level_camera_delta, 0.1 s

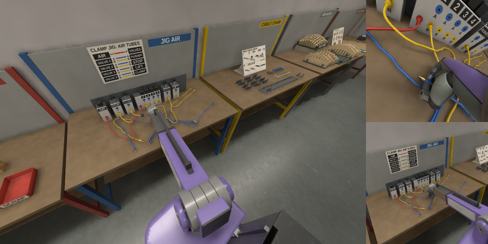R -247 842 782, -6 99 -12, -5 12 99, 0, tips 19 36 103, 19 58 104, 7 32 75, -8 28 69, -16 30 59. Base. Camera 838, 0 73 68, 100 0 0

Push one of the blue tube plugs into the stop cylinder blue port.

R501502501500500500501t501515491i504484489m500500496r500500496l500501499
